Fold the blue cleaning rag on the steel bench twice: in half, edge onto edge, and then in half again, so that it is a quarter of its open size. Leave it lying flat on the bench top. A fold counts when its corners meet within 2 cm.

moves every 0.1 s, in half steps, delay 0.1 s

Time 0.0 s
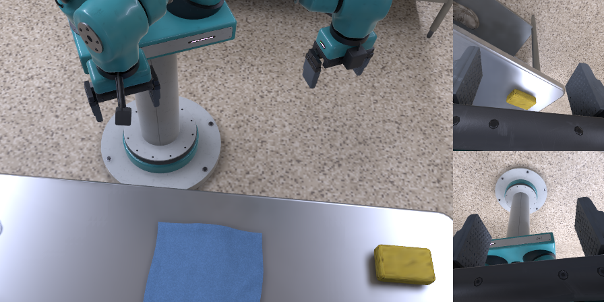C558 R466672376500600500407500463094 L565670399500600500593500537094

hold
R500502498500498500500 L499502496500504500500
R503504492500494500500 L494506489498510498500
R506508489500492500500 L490508482498514498500
R504508486500490500500 L491510480498516498500
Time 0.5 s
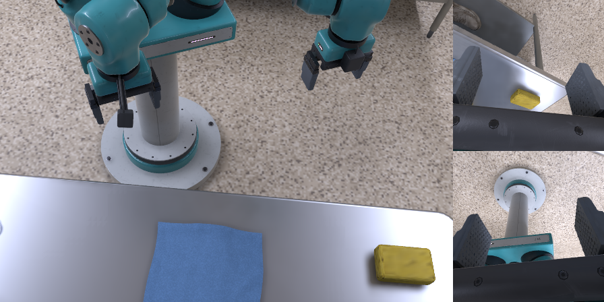C558 R467672375500600500408500461094 L564671397501600499595499532094

R504510486500490500500 L489512476498520498500
R504512486500488500500 L488512474498522498500
R504514484500488500500 L488512474498522498500
R505512482500488500500 L488514474498522498500
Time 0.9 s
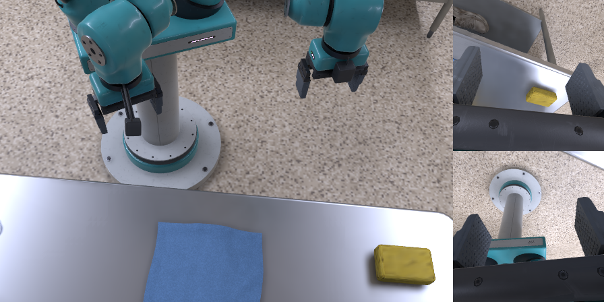C558 R468675372500600500412500453094 L561673392502600498598498518094

R507512483500486500500 L488516472498524498500
R509514483500484500500 L486514470497526495500
R509516481500484500500 L485514467497526495500
R507516479500484500500 L481516467496528497500
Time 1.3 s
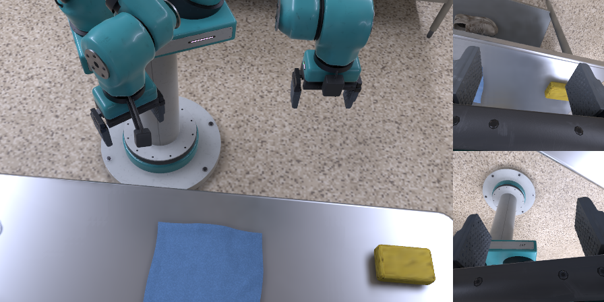C558 R469678368500600501417500444094 L559676386504600496600496499094

R507516479500484500500 L483518467496528497500
R509516477498484500500 L481518465497530495500
R509518477498482500500 L483518463497532495500
R509518479500482500500 L483520461497532495500
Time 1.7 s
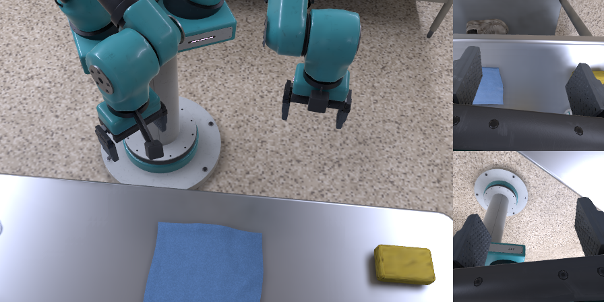C558 R471681363500600500425500434094 L554680378506600492597493477094

R507518477500482500500 L483520461497532495500
R509518477500482500500 L481520463497532495500
R509520477500482500500 L481518461497532495500
R510518475500480500495 L479520461497534495495
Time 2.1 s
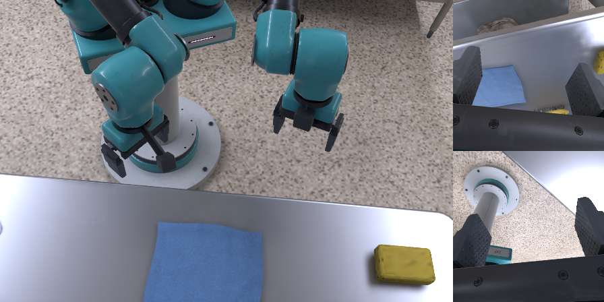C558 R473685358500600500435500424094 L551684370507599489589489455094

R508518475500480500500 L479520463497534495500
R508516475500482500495 L481520463497534495491
R508518475500482500500 L482520459497534495500
R510518475500480500495 L482520459496534497495
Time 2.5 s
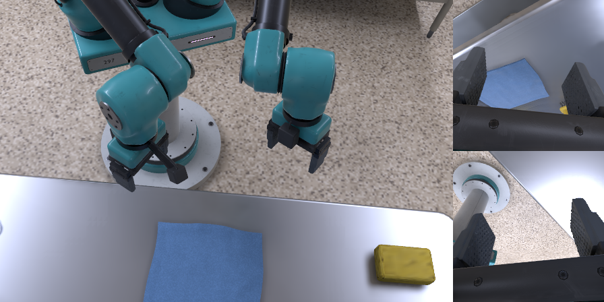C558 R475689353500600501446500416085 L546689362506599485574485434085

R509520477500480500500 L482518459496532497500
R509518477498482500495 L481518461497532495495
R507518477498482500500 L479518463497532495500
R507516477500484500495 L479518465497530495495
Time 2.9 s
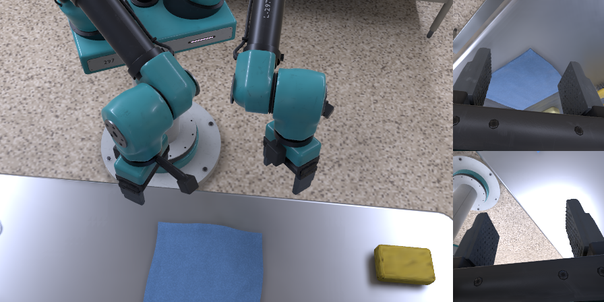C558 R477693348500600500459500409075 L542693353505598481555482418075

R507518477500484500500 L481518465497530495500
R509518479500484500496 L483518465496530497495
R507516481500484500500 L485516467496528497500
R509514483500484500495 L484516469497526495496
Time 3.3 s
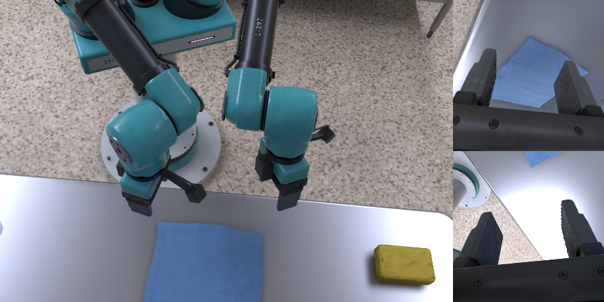C558 R478697343500600500471500404066 L538696345503598478534478409065

R509514483500484500500 L484514469497526495500
R509514483500486500495 L484516471498524498495
R507514483500488500500 L486514472498522498500
R507510483500488500500 L488512474498522498500
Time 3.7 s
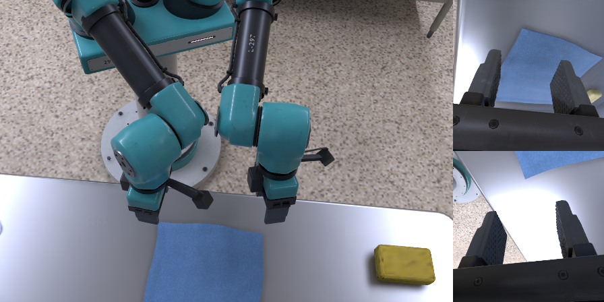C558 R480700339500600500482500402056 L535700339501597476516476404056

R506512485500488500500 L489512476498522498500
R504510486498490500500 L491510478498518498500
R504510488498490500500 L489512478498516498500
R504510488500490500500 L491510480496516497500
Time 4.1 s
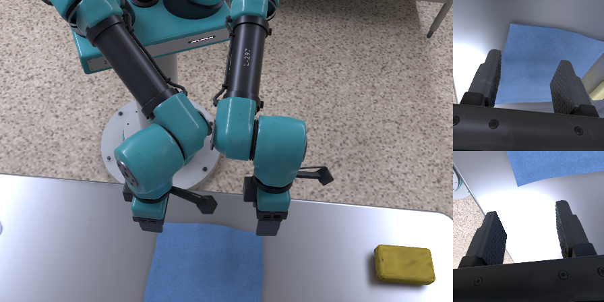C558 R481702336500600500490500400056 L532702334499597475501475403056

L494508487498512498500
R501502496 L499502494
hold
R500500500
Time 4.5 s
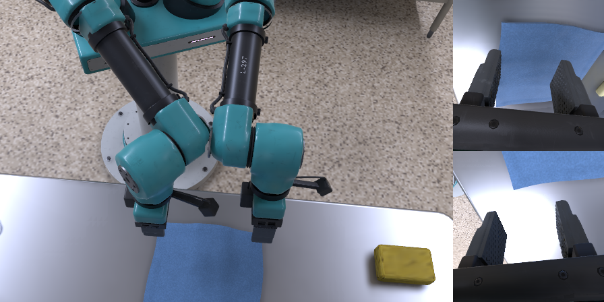C558 R482703335499600500494500400056 L531703331498597474494474404056

hold
R500504500 L500504498
R500510498498500500500 L501508496
R501516496494500499500 L501514496
R501518496494500499500 L501518496502500500500
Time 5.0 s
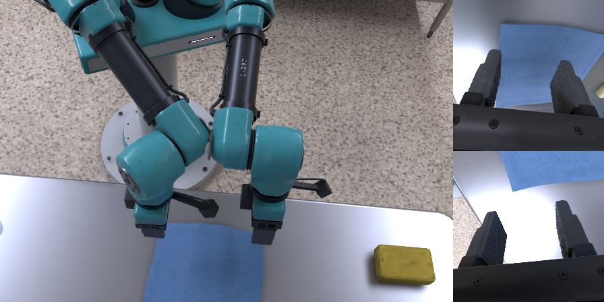C558 R482705334500600499494499400056 L531705331498597474494474404056

R503520496494500501500 L501522494
R503522496492500501500 L499524494502500500500
R503524496492498501500 L499524494
R501526494492500501500 L499524492502500500500
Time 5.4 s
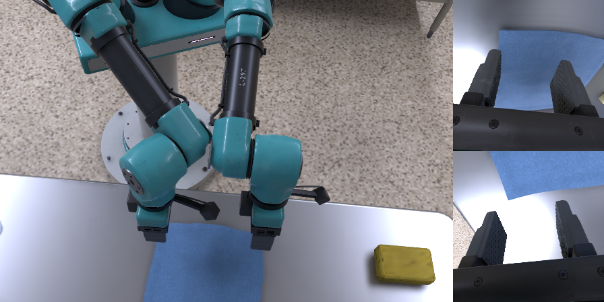C558 R482709334499600493494493400056 L531709330498597476494476403056

R501526492492500501500 L501524492
R501526492490500501500 L499528492502500500500
R501526494490500501500 L499526492502500500500
R503526494492500499500 L499528494502500498500
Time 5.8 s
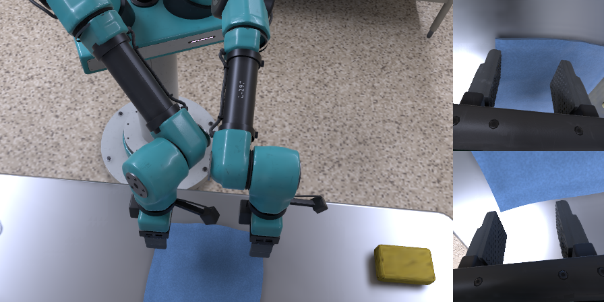C558 R482715332499599487494487401056 L531715328498597477494477403056

R503522496494500499500 L499522494502500498500
R503520496494500501500 L499520494
R501518496492500501500 L501518494502500500500
R501516496 L501516496
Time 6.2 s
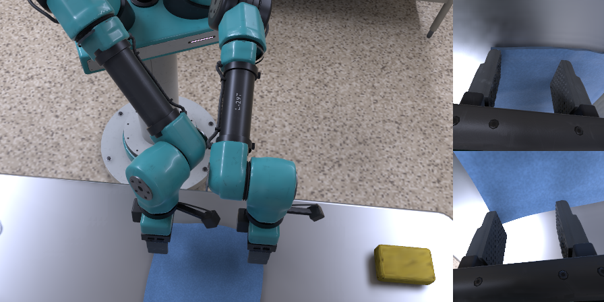C558 R483720331498598482494482402056 L531720327499598479494479403056

R500510498496500499500 L500512498
hold
L500500500
hold
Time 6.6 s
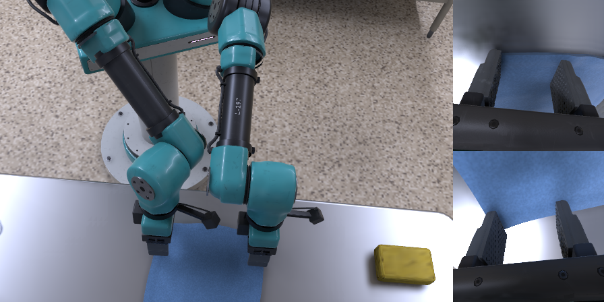C558 R483721331499598479494479402056 L531722326499598479494479402056

hold
R500502498 L500502498
R498506498 L500504498
R498508498 L500506498
L500506498
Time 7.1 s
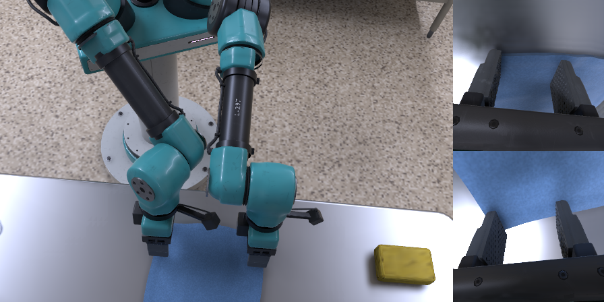C558 R483722330499598479494479402056 L531722326499598479494479402056

R500504498
hold
hold
R498504502502500500500 L500506502502500500500
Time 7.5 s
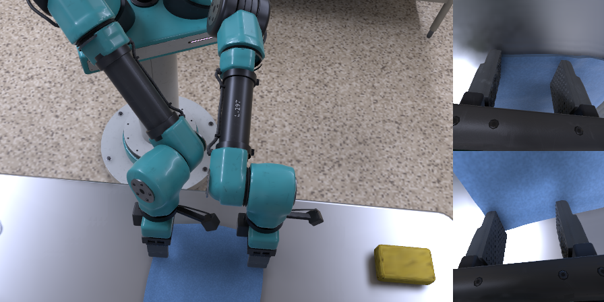C558 R483722330499598479494479402056 L531722326499598479494479402056

R495506505 L497506504504500501500
R495506507504500501500 L497506508504500499500
R497506508506500501500 L497506510504500499500
R497506510506500501500 L496506512506500499500
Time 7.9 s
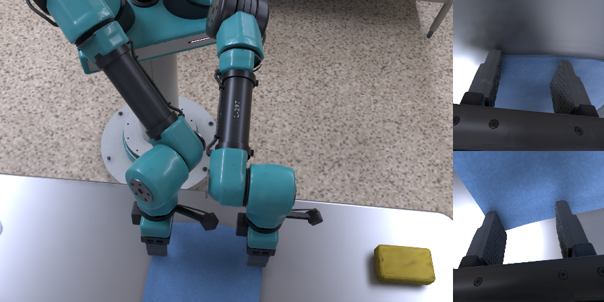C558 R482722331499598482494481402056 L531723327499598481494481402056

R496506512506500501500 L496506512506500501500
R496506514506500499500 L496508514506500501500
R496506512508500499500 L496508514508500499500
R494506513508500501500 L496508514508500499500
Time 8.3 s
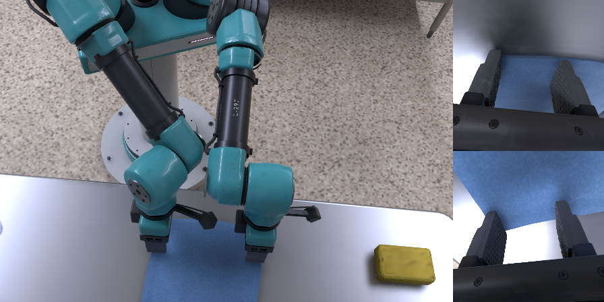C558 R482723333499599486494486401056 L530723329499599486494486401056

R494506513508498501500 L496508516508500499500
R496506514508498499500 L496508516508500499500
R496506514508500499500 L496506514508500499500
R496506514506500501500 L496506514506500499500
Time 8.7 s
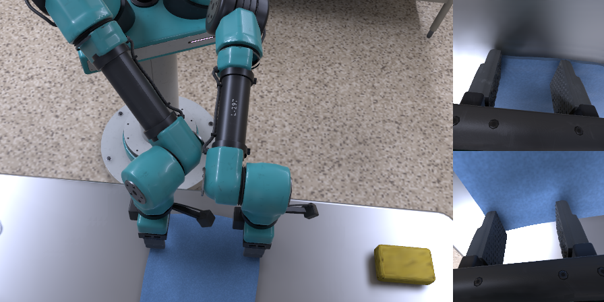C558 R481723336500600492494492400056 L529724333499600492494492400056

R496506512506500501500 L494506513506500499500
R497506510506500501500 L494506511506500499500
R497504510506500501500 L494506511506500501500
R497504510506500501500 L497506510506502501500
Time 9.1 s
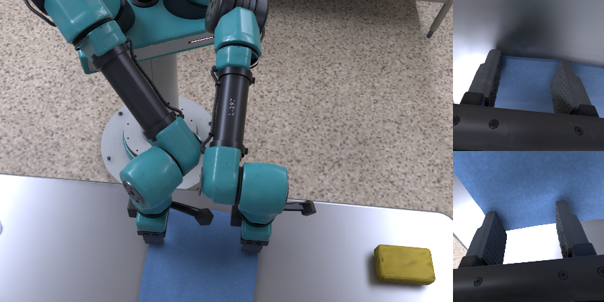C558 R480724338500600497494497400056 L529724335500600497494497400056

R497504508504500499500 L497506508
L497506504502500498500
hold
hold
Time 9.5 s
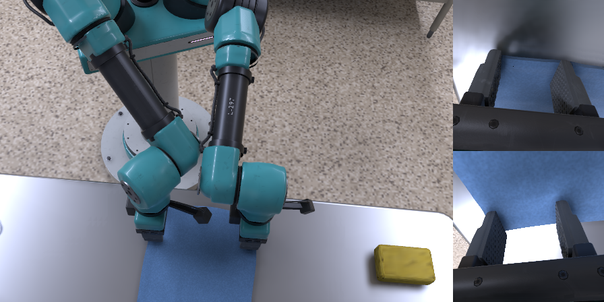C558 R479724340500600500494500400056 L528724337500600500494500400056

R500504500500500502496 L500506502500500500496
hold
R500504500500500500496 L500506500500500500497
hold
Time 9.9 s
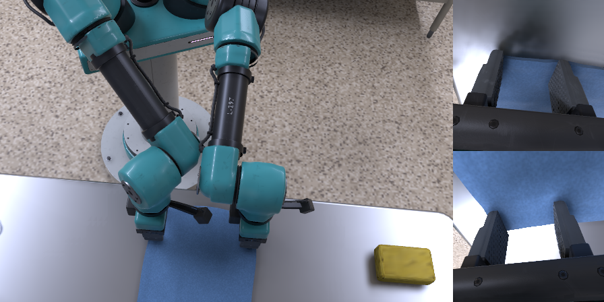C558 R479724340500600500494500400052 L528724337500600500494500400052

R500502500502500500497
hold
R500504500
hold
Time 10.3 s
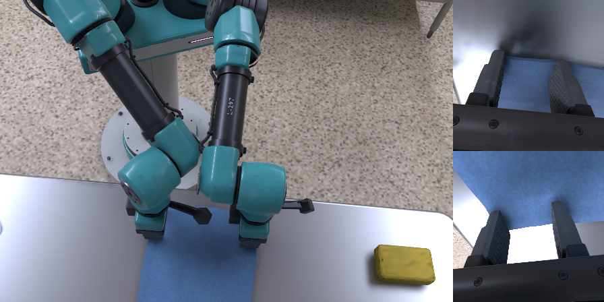C558 R479724340500600500493500400048 L528724337500600500494500400050

R500504502500500500496 L500506500500500500496
hold
L500506500500500500497
hold
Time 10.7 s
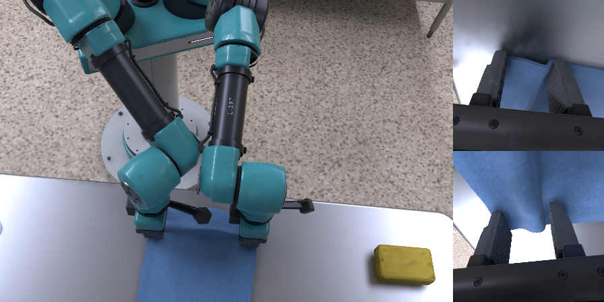C558 R479724340500600500493500400044 L528724337500600499494499400043

hold
hold
R500504502500498500496 L500506500502500500496
hold
R500504502500500502497 L500506502500500500497
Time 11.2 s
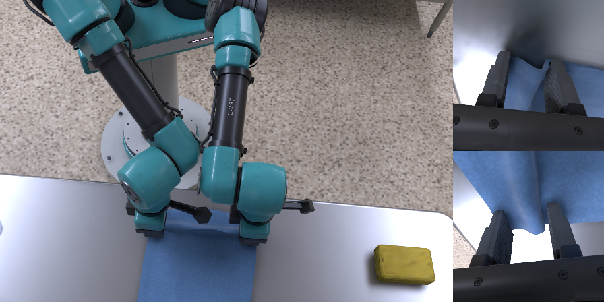C558 R479724340500600500494500400040 L528724337500600500494500400039

hold
hold
hold
R502504500500500500496 L500506500500500500496
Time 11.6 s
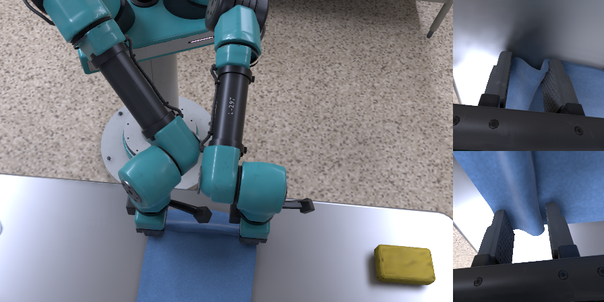C558 R479724340500600500494500400038 L528724337500600500494499400036

R502504502
R500504502500500500497 L500506500500500500497
hold
hold
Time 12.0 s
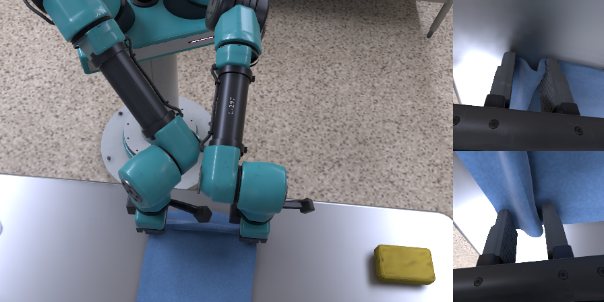C558 R479724340500600500494500400031 L528724337499600499494499400030

hold
R500504500502500500496 L500506502502500498496
hold
R500506500500500500497
hold
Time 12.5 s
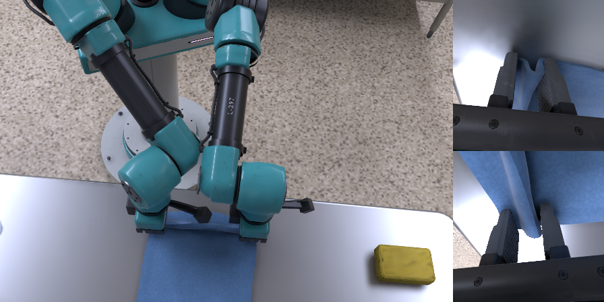C558 R479724340500600500494500400024 L528724337500600500494500400026

R500504502500500500496 L500506500500502500496
L500506502
L500506502500500500497
hold
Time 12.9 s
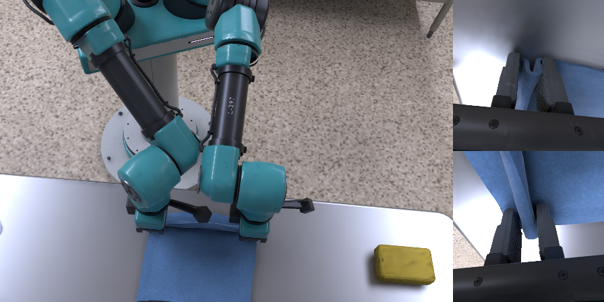C558 R479724340500600500493500400020 L528724337500600500494500400019

hold
hold
R502504502500498502496 L498506502500500500496
hold
R500504502502500500497 L500506500502500500497
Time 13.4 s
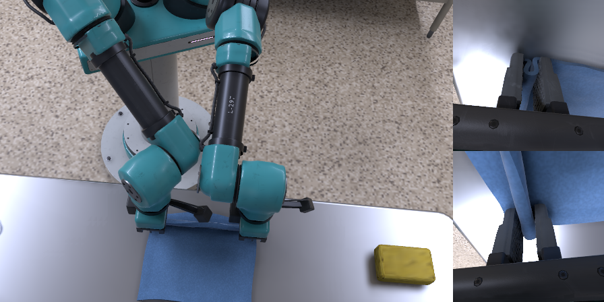C558 R480724341500600500494500400016 L528724337500600499494499400015

hold
R500504500500500500500
R500504500
R500504500500500500496 L500506502500500500497
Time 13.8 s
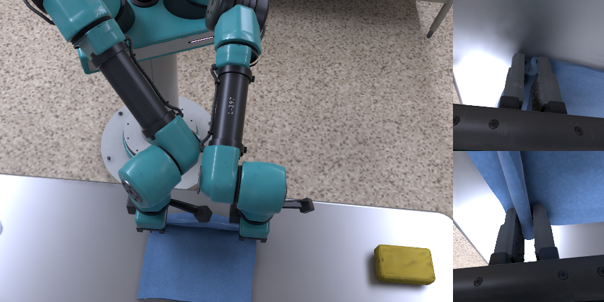C558 R480724341500600500494500400014 L528724337500600500494500400012

L500506502500500500497
R500504500500500500497 L500506500500500500497
hold
hold
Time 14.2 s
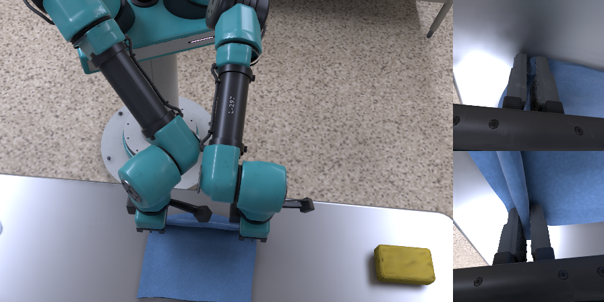C558 R480724341500600500494500400009 L528724337499600499494499400009

hold
R500504500500500502497
L500506502
hold
hold
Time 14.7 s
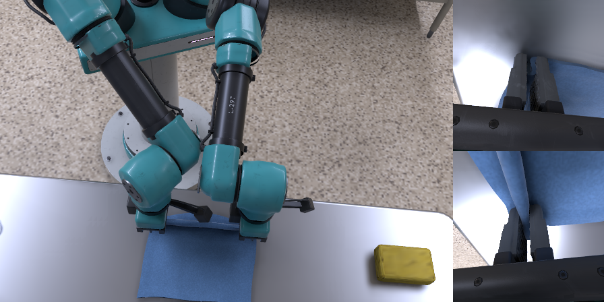C558 R480724340500600500494500400008 L528724338499600499494499400009

hold
R497496504 L497498504
R495488507 L495490507
R493480509 L493482509
R491476509 L493476509
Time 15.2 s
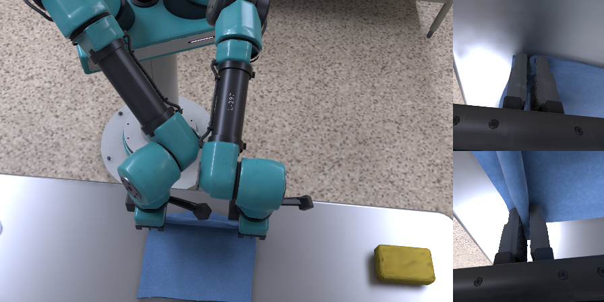C558 R479722342499600500494500400008 L527723339499600500494500400008

R490472511 L490472511
R490470513 L490470513
R488468512 L490468513
R486466512 L488466512
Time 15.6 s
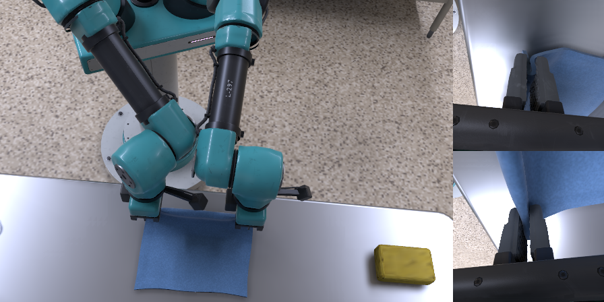C558 R477716344500600500494500400008 L525717341499600500494500400008

R486464514 L486462512
R486462514 L486462514
R488460514 L488460514
R488460514 L486462514
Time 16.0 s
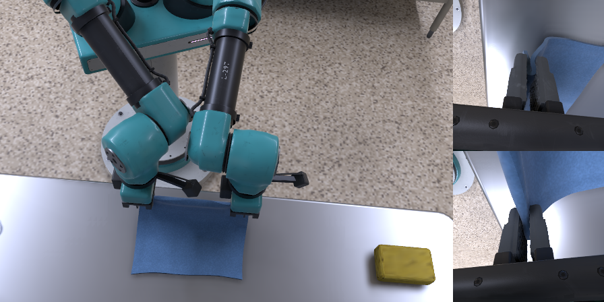C558 R474708347500600500494500400008 L522709344499600500494500400008

R486462514 L484460516
R486462514 L484460516
R488462514502500500500 L486460514
R488462514 L486464514
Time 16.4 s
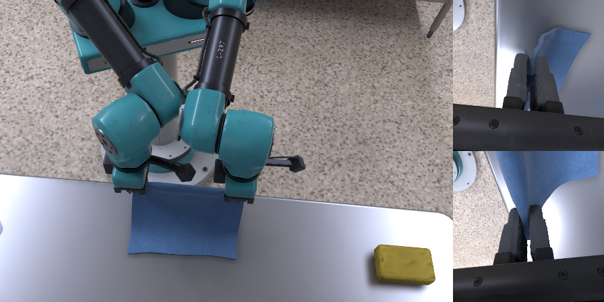C558 R471700350500600500494500400008 L519700347500600500494500400008

R488464514 L486464514
R486464514 L488464512
R488468514 L490468513
R488470514 L490468515
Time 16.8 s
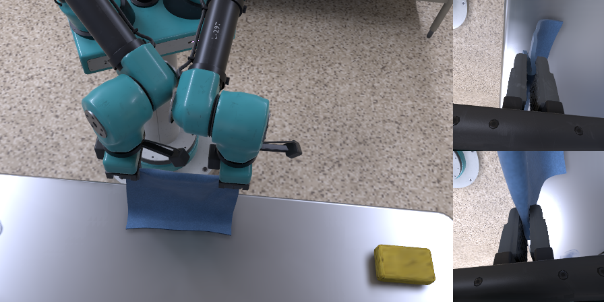C558 R468692353500600500494500400008 L516692350500600500494500400008

R490474513 L490472513
R491474509 L491474509
R493476507 L493478509
R493480505 L493482509
